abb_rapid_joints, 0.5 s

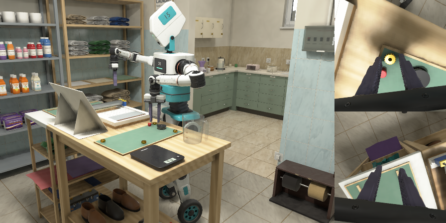R joints 99 76 -83 116 -82 103 -128, 378 -360 177, 0 -1 -100, 19 98 0, 38. L joints 78 73 -90 138 79 -85 117, 302 269 39, 1 0 -100, -78 62 0, 38. Torso joints 405. Base. Camera 986 1865 572, -42 -87 -26, -90 43 1
T_ROB_R: MoveAbsJ [98.6,75.6,-83.0,115.7,-81.6,102.9,-128.0], vmax, fine, tool0;
T_ROB_R: g_MoveTo 38.0;
T_ROB_L: MoveAbsJ [78.2,72.8,-89.8,137.8,79.1,-85.2,116.9], vmax, fine, tool0;
T_ROB_L: g_MoveTo 38.0;
Set_torso [405.1];
Set_base [0.0,0.0,0.0];

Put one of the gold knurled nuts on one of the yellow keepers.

T_ROB_L: MoveAbsJ [75.9,72.2,-91.1,136.8,76.0,-83.3,117.0], vmax, fine, tool0;
T_ROB_L: g_MoveTo 17.0;
